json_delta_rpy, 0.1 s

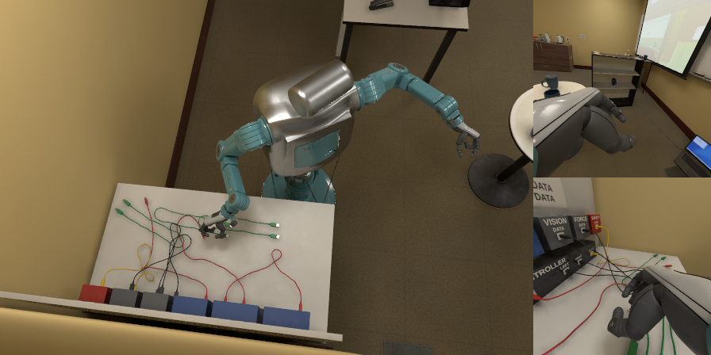R 253 -542 101, 52 -34 -78, -54 -84 0, 12, tips 17 28 107, 17 67 108, 7 44 74. L 391 559 232, 69 -33 -64, -42 -91 0, 17, tips 15 -25 124, 15 -69 125, 6 -43 74. Base. Camera 755 -426 1781, -36 11 -92, 39 92 -4

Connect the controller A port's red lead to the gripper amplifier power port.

{"right": {"position": {"x": -20.6, "y": -12.0, "z": -2.2}, "rotation": {"roll": 0.6, "pitch": 0.8, "yaw": 0.5}}, "left": {"grip": 0.18}}
